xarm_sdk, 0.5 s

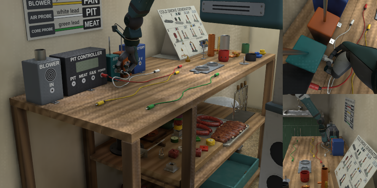R 694 92 836, 13 62 -78, 14 -79 -60, 1, tips 18 34 106, 19 56 108, 7 45 62. Base. Camera -511 832 1192, 78 -55 -30, -58 -81 -2
arm.set_servo_cartesian([694.1, 91.8, 835.9, -142.4, -10.8, 1.9])
arm.set_gripper_position(7)
arm.move_thumb(18.2, 34.5, 105.8)
arm.move_index(19.3, 55.7, 108.2)
arm.move_middle(6.6, 45.0, 62.3)
base.move(0.0, 0.0, 0.0)

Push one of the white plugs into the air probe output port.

arm.set_servo_cartesian([702.6, 95.1, 837.0, -142.4, -10.8, 1.8])
arm.set_gripper_position(0)
arm.move_thumb(20.2, 49.9, 95.3)
arm.move_index(21.5, 39.3, 97.7)
arm.move_middle(6.6, 44.8, 62.8)
base.move(0.1, 0.0, 0.0)
